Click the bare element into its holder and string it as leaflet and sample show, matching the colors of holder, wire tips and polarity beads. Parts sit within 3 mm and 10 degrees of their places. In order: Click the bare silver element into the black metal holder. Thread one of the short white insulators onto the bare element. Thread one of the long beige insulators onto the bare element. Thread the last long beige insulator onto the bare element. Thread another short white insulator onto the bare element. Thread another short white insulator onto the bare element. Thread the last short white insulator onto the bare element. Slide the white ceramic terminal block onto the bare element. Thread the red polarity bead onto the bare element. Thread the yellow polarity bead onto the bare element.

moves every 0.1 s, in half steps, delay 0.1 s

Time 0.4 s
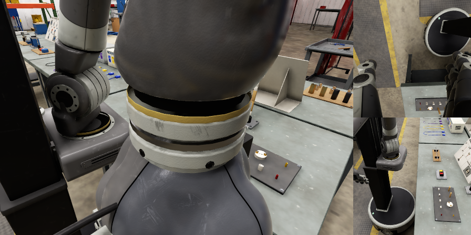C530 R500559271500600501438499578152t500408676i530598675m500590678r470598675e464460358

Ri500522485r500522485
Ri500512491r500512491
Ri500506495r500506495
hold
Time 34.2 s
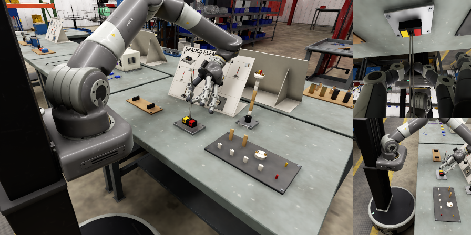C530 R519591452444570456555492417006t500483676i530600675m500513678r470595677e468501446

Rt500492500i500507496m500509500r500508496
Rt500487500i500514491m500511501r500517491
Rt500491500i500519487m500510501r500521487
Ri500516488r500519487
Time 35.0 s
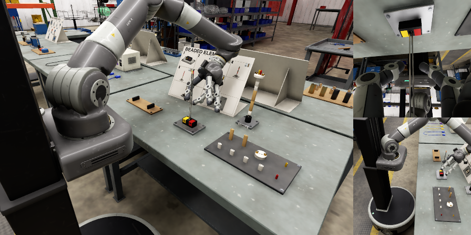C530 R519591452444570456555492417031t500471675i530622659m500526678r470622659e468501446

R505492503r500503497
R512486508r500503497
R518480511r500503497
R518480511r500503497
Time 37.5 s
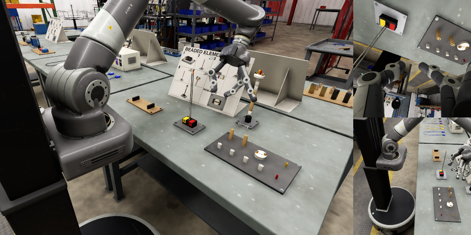C530 R545574436469588463590514458028t500473675i530623659m500525678r470623658e474482426

R517510461517476495500
R517510461520474496500
R518510460520474496500
R517512459519476497500
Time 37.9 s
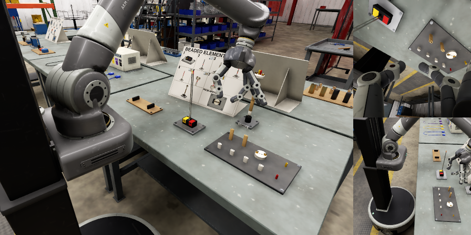C530 R548576429476592470596517476028t500473676i530623659m500525678r470625657e473477420

R518514457519476497500
R518514457519476497500
R520514456517476495500
R521514455517476495500
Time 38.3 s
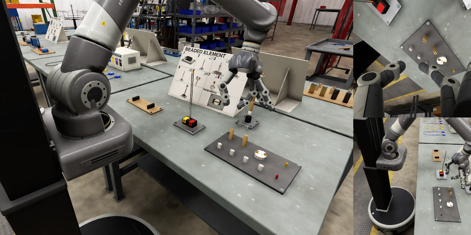C530 R552579420483596479598517497028t500473676i530623659m500525678r470625657e474473412

R523516453519474497500
R523520450519474497500
R523522450519476497500
R522526452519476497500
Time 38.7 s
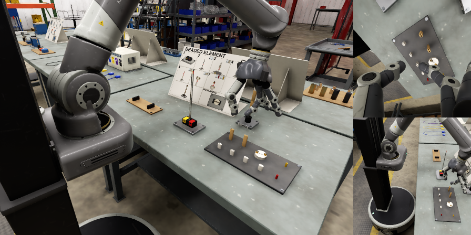C530 R558583410488599490597514519028t500473676i530623659m500525678r470625657e477471404

R520530450519476497500
R522534446519476497500e551526485
R522536446519476497500
R522538446519476497500
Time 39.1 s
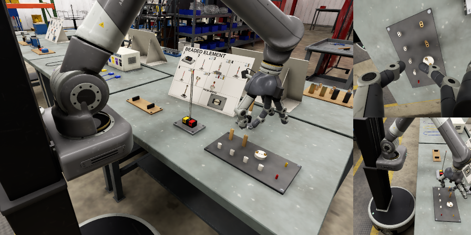C530 R563589399490599502592509539028t500473676i530623659m500525678r470625657e483472397

R522540446519476497500
R523542445520476496500
R522542446519476497500
R517540450517478498500
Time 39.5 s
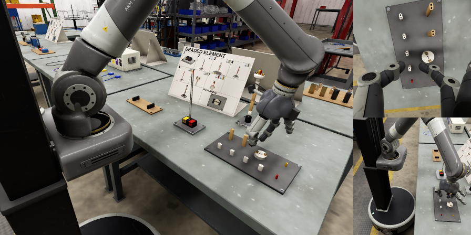C530 R568597387490599514583500556028t500473676i530623659m500525678r470625657e493476388

R514536458514482498500
R510526470510488496500
R507516481506494498500
R502508490
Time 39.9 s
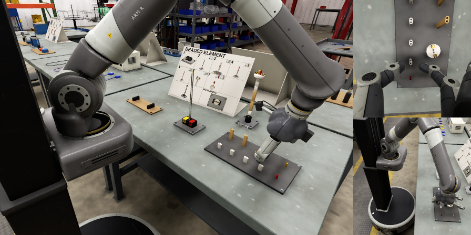C530 R572605378488597523574493567028t500473676i530623659m500525678r470625657e501481380

hold
hold
hold
hold
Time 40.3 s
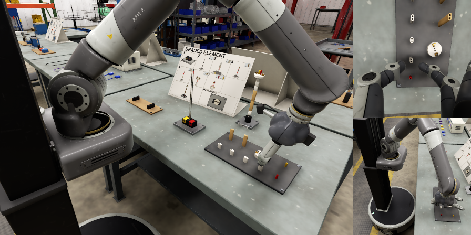C530 R572606377489596524573492568028t500473676i530623659m500525678r470625657e502482379

hold
R499500498
hold
R499500498
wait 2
R499504498t500501500i500502498m500497499
R497510500t500507498i500499501m500488496r500496504
R497518500500498500500t500502500i500502498m500496499r500499501
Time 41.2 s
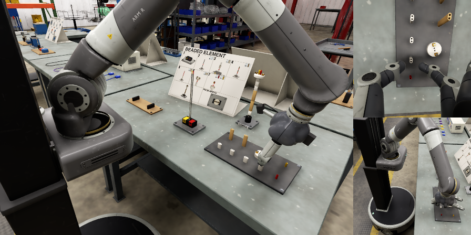C530 R572606377489597524573492567026t500474675i530623659m500523678r470625657e502482379

R496524501t500509497i500499500m500488496r500495504
R496530501t500501500i500502498m500500501r500501499
R495532504t500506498i500499500m500491497r500500499
R495530504t500496502i500505496m500508503r500508493
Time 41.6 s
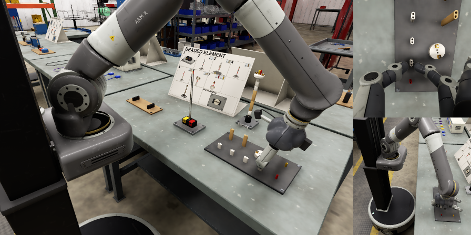C530 R572612378488597523573492568011t500480674i530619662m500514675r470619662e504485379

R497526503502498499500r500505496
R497520500t500496502i500508493
R497512500i500505496r500502498
hold
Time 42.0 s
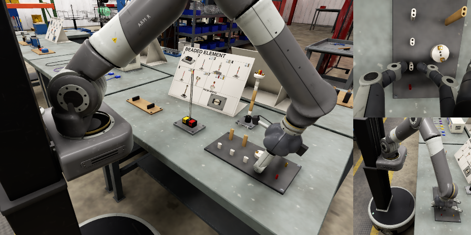C530 R571616379488596524572492569020t500477675i530624658m500521678r470624658e506486379

R497506500500500500500t500498501
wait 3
Rt500497501
R496504498
R496502498
Rt500496502
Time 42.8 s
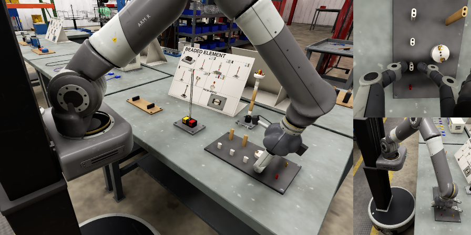C530 R571616379488597523572492569021t500477675i530625657m500522678r470625657e506486379

R497500497
hold
R497502497
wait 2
Rt500506500m500496500
hold
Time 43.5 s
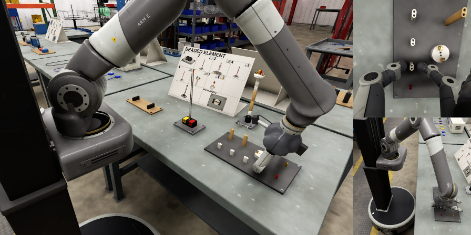C530 R571616379488596524572492569023t500475676i530625657m500522678r470625657e506486379

Rt500507499m500495500
Rt500507499m500495500
Rt500506499m500495500
Rt500505500m500495500
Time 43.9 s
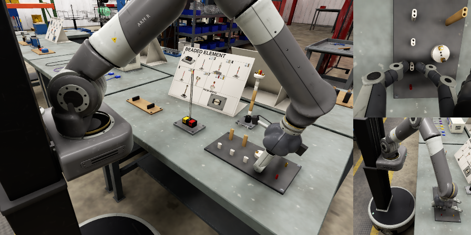C530 R571616379488596524572492569011t500482676i530625657m500517678r470625657e506486379

R497500497t500505500m500495500
Rt500501500i500499501m500497499r500499500
Rt500503498i500495504m500493497r500495504
Rt500504497i500493506m500491495r500493506
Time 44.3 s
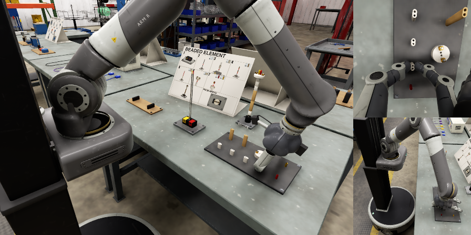C530 R571616379488596524572492569005t500485676i530625657m500514679r470624657e506486379

Rt500507497i500493506m500490496r500492506
Ri500492506m500491497r500492506
Ri500492506r500492506
Ri500492506r500492505
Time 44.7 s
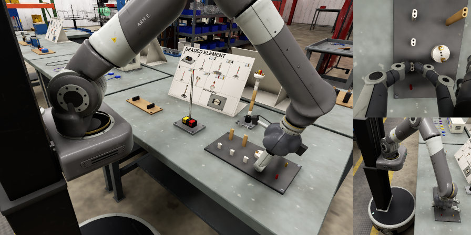C530 R571616379488596524572492569004t500486675i530617664m500513678r470615664e506486379

Ri500492505r500492505
Ri500492505r500492505
Ri500493504r500492505
Ri500493504r500492504
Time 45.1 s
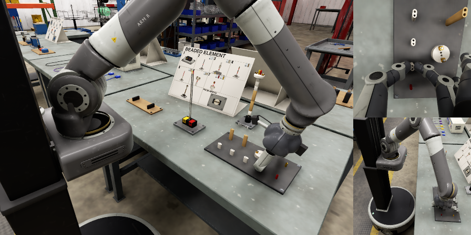C530 R571616379488596524572492569004t500486675i530607671m500513678r470606670e506486379

Ri500494503r500492504
hold
Ri500496502r500496502
hold
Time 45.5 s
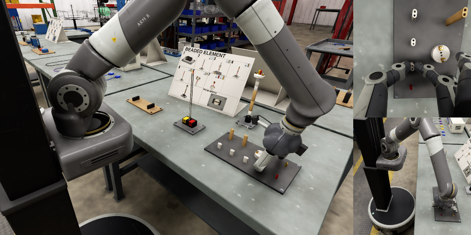C530 R571616379488596524572492569004t500486675i530599674m500513678r470597675e506486379

Ri500496501
R499498498
R499494498
R497484497
R497474497
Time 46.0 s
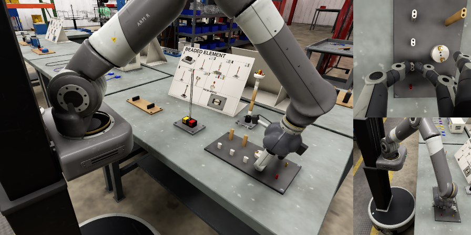C530 R571615379488596524572492569004t500486675i530595676m500513678r470595676e505485379

R494462500
R493448504
R488440511e483488523
R482438521
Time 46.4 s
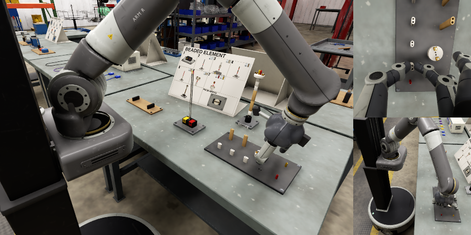C530 R570607379489596524572492569004t500486675i530595676m500513678r470595676e501481379

R477440531
R471444534
R466448537
R466450543501502502500
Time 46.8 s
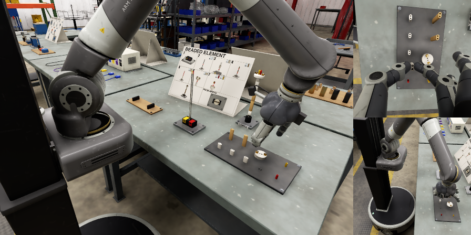C530 R565593386489597524572491569004t500486675i530595676m500513678r470595676e491473382

R464452544
R464452544
R464452544
R463454543
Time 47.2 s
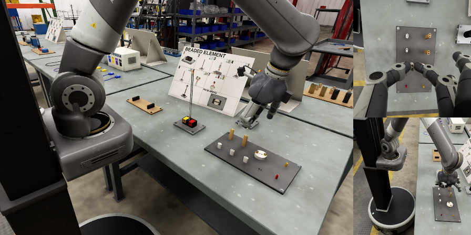C530 R558582396489596524573491568004t500486675i530595676m500513678r470595676e479467383

R465452542
R465452542
R464454544
R464454544
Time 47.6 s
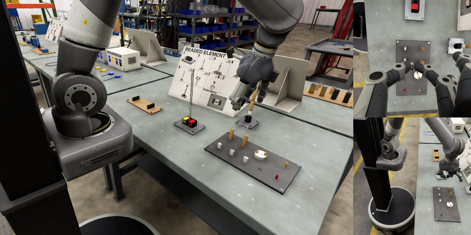C530 R550571406489596524573491568004t500486675i530595676m500513678r470595676e468462382

R465454542
R462454541
R460456546
R459460547
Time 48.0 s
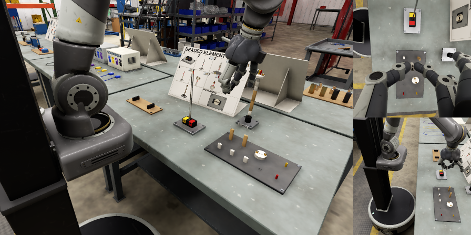C530 R542559417489596524573491568004t500486675i530595676m500513678r470595676e456458380

R457466548
R457470551
R457478554
R454486556
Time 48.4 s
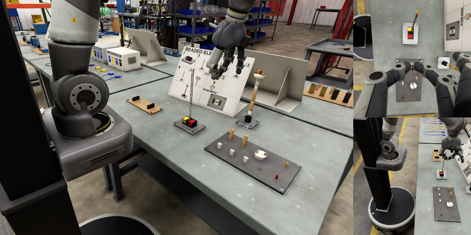C530 R532552429489596524573491568004t500486675i530595676m500513678r470595676e449456378

R451494553
R453498547500500500500
R459502538
R465502530
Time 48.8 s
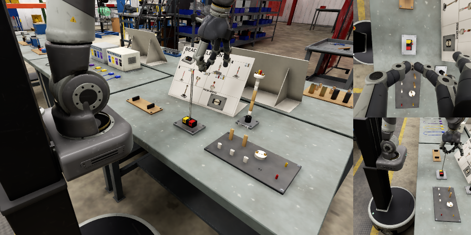C530 R524551440489597524573492568004t500486675i530595676m500513678r470595676e446456377

R476502521
R484502512
R491502505
hold
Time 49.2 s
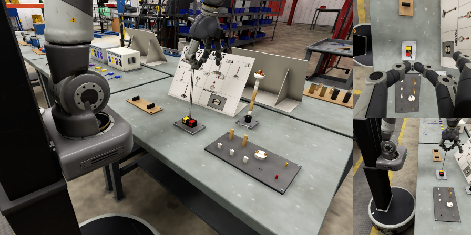C530 R518551445489597524573492568004t500486675i530595676m500513678r470595676e444456377

hold
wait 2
R497500497
R496500498
R494502502
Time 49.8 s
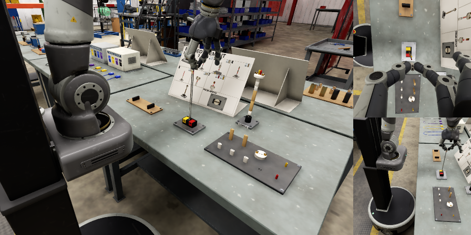C530 R518551446489596524573492568004t500486675i530595676m500513678r470595676e444456377

R493502504
R491500502
R491500502
R491502502
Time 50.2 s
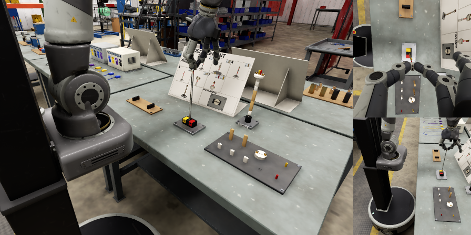C530 R516551447489596524573492568004t500486675i530595676m500513678r470595676e444456377

R493502504
R494502502
R494504502
R496506501
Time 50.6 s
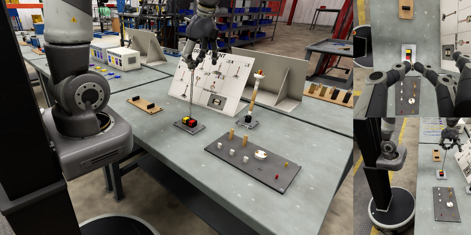C530 R515551448489596524573492568004t500486675i530595676m500513678r470595676e444456377

R496508498
R497510497
R499510496
R499508496
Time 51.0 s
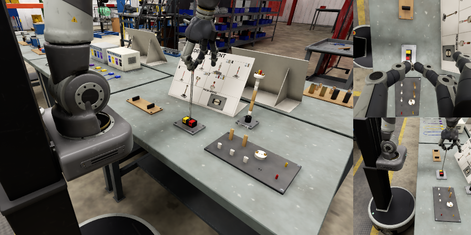C530 R515553449489596524573492568004t500486675i530595676m500513678r470595676e444456377

R499508496
R497508497
hold
hold
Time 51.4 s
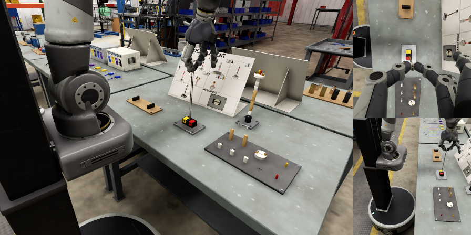C530 R515555448489596524573492568004t500486675i530595676m500513678r470595676e444456377

hold
hold
R497502497
R497504497
R497508497
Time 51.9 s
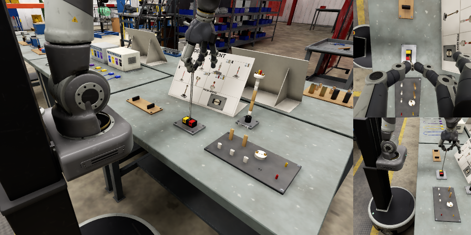C530 R515555448489596524573492568004t500486675i530595676m500513678r470595676e444456377

R500510497
R500510497
R499510496
R497510497
